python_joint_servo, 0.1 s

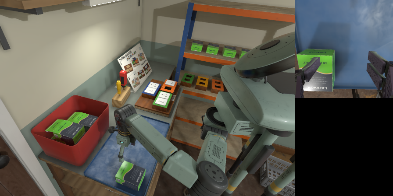R joints -69 107 78 113 69 94 -28, 652 66 93, 0 -1 -100, -32 -95 1, 96. Torso joints 619. Base. Camera 588 548 788, -3 -80 -60, -100 -1 6
arm.servo_j([-1.198, 1.866, 1.357, 1.970, 1.211, 1.640, -0.488])
arm.gripper.move(0.096)
torso.move(0.619)
base.move(0.000, 0.000, 0.000)

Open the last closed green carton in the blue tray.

arm.servo_j([-1.267, 1.857, 1.389, 1.897, 1.245, 1.642, -0.479])
